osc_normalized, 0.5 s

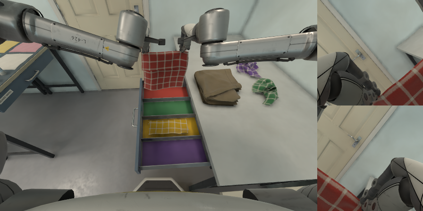R 690 -117 1100, 39 3 -92, 91 15 39, 0, tips 18 45 134, 25 52 135, 7 53 136, -11 52 131. L 677 61 1098, 38 3 -92, -92 2 -38, 0, tips 19 -53 132, 27 -58 137, 6 -48 133, -11 -52 132. Base. Head 0 52. Camera 132 -1 1375, 62 0 -79, 0 -100 0

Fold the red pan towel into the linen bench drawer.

[0.028, -0.047, -0.219, -0.011, 0.085, -0.011, 1.00, 0.000, 0.000, 0.000, 0.000, 0.000, 0.000, 0.000, 0.000, 0.000, 0.000, 0.000, 0.000, 0.033, -0.041, -0.201, -0.015, 0.078, -0.010, 1.00, 0.000, 0.000, 0.000, 0.000, 0.000, 0.000, 0.000, 0.000, 0.000, 0.000, 0.000, 0.000, 0.000, 0.000, 0.000, 0.000, 0.000]
